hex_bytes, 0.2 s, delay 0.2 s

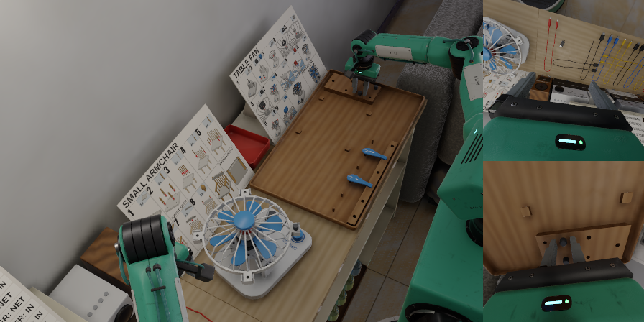R 297 1281 1367, 0 100 0, -88 0 47, 27. L -222 893 422, 0 100 0, -48 0 -88, 110. Base. Camera 1322, -8 76 64, 99 10 0

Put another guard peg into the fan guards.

80080080080480481CCC3800800800800800800000800800800
